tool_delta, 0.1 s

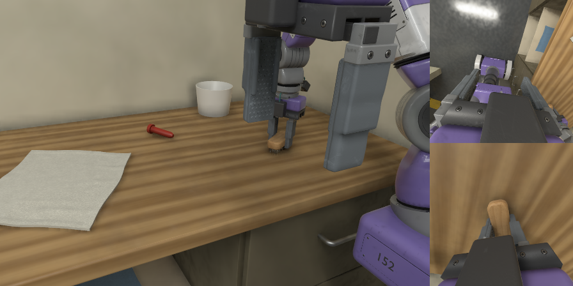R 182 366 876, 0 100 0, -85 0 53, 35. L 68 101 273, 0 100 0, -47 0 88, 94. Camera 387, 1 40 92, 100 -3 0

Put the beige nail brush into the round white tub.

R499503486500501504465
